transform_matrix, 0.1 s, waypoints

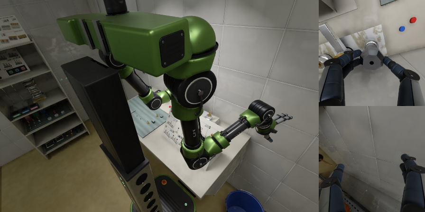R 539 -436 294, 78 -37 -50, 51 -9 86, 126, tips 0 -75 146, 12 74 147, -12 74 147. L 599 199 167, 1 0 -100, 39 92 0, 47, tips 0 32 145, 12 -32 147, -12 -32 147. Base. Camera -224 -471 939, 48 63 -61, 73 -67 -12
right matrix: 0.361 0.510 0.781 0.539 0.925 -0.089 -0.369 -0.436 -0.119 0.856 -0.504 0.294; gripper: 0.126; thumb: 0.000 -0.075 0.146; index: 0.012 0.074 0.147; middle: -0.012 0.074 0.147
left matrix: -0.919 0.394 0.007 0.599 0.394 0.919 -0.003 0.199 -0.008 0.000 -1.000 0.167; gripper: 0.047; thumb: 0.000 0.032 0.145; index: 0.012 -0.032 0.147; middle: -0.012 -0.032 0.147
base: 0.000 0.000 0.000

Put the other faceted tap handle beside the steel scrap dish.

right matrix: 0.361 0.510 0.781 0.539 0.925 -0.089 -0.369 -0.436 -0.119 0.856 -0.503 0.294
left matrix: -0.919 0.395 0.006 0.599 0.395 0.919 -0.002 0.225 -0.006 0.001 -1.000 0.185; gripper: 0.032; thumb: 0.000 0.021 0.143; index: 0.012 -0.023 0.145; middle: -0.012 -0.023 0.145
base: -0.001 0.001 0.000
